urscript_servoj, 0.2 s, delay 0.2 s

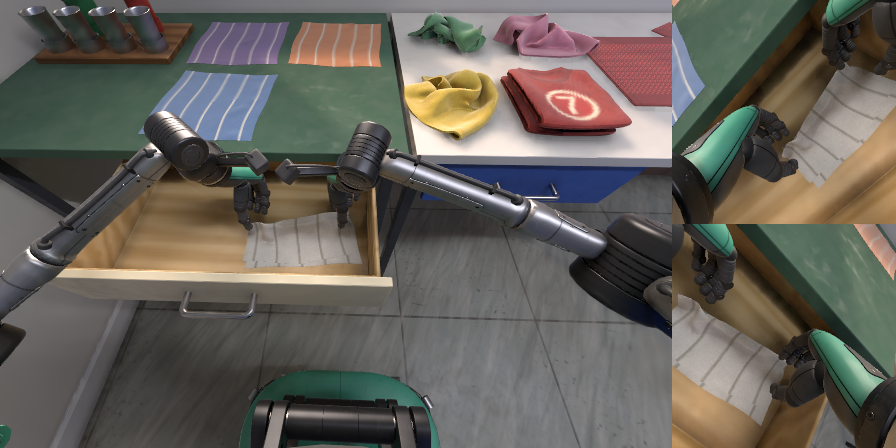R joints 70 26 -72 104 39 -84 60, 500 13 702, -23 0 -97, 95 20 -22, 40, tips 15 19 124, 21 74 126, 4 74 125, -13 75 122, -28 77 109. L joints 42 46 -34 114 49 -87 30, 487 186 704, -34 0 -94, -92 22 33, 40, tips 15 -19 124, 21 -74 126, 4 -74 125, -13 -75 121, -27 -77 109. Torso joints 134. Base. Camera 198 3 1152, 52 3 -85, 4 -100 -1
servoj([1.2225, 0.4496, -1.2513, 1.8216, 0.6863, -1.4642, 1.0441]) # right
rq_move(149) # right
set_thumb([0.015, 0.019, 0.124]) # right
set_index([0.021, 0.074, 0.126]) # right
set_middle([0.004, 0.074, 0.125]) # right
set_ring([-0.013, 0.075, 0.122]) # right
set_little([-0.028, 0.077, 0.109]) # right
servoj([0.7346, 0.8065, -0.5964, 1.9870, 0.8513, -1.5218, 0.5250]) # left
rq_move(150) # left
set_thumb([0.015, -0.019, 0.124]) # left
set_index([0.021, -0.074, 0.126]) # left
set_middle([0.004, -0.074, 0.125]) # left
set_ring([-0.013, -0.075, 0.121]) # left
set_little([-0.027, -0.077, 0.109]) # left
set_torso([0.134])
set_base([0.000, 0.000, 0.0000])

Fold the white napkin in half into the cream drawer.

servoj([1.2358, 0.4533, -1.2378, 1.8528, 0.7019, -1.4991, 1.0525]) # right
set_index([0.021, 0.074, 0.125]) # right
servoj([0.7461, 0.8168, -0.5805, 2.0165, 0.8755, -1.5567, 0.5373]) # left
rq_move(149) # left
set_index([0.021, -0.073, 0.126]) # left
